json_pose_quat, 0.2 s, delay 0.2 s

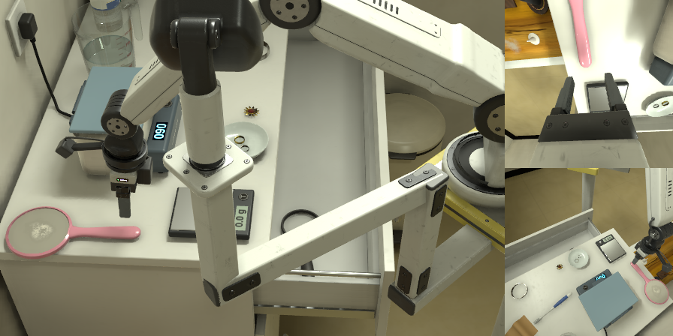R 539 360 287, 10 7 -99, 74 -67 2, 46. Camera -299 753 1239, 56 -44 -71, -65 -76 -4
{"arm": {"position": [0.539, 0.360, 0.287], "rotation": [0.014, -0.913, -0.404, -0.058], "gripper": 0.046}}

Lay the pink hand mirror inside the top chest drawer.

{"arm": {"position": [0.569, 0.402, 0.279], "rotation": [0.027, -0.912, -0.404, -0.073]}}
